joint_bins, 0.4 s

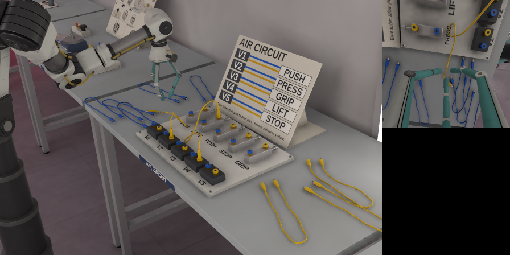R joints 44 -23 45 91 133 107 10, 603 -246 89, 0 0 -100, -59 81 0, 24, tips 0 -18 200, 16 9 199, -16 9 200. Torso joints 519. Base. Camera -916 -1140 902, 78 41 -48, 43 -90 -7

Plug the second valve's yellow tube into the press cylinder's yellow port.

122 129 130 106 137 107 119 35 128 128 128 128 128 128 128 128 128 128 128 128 128
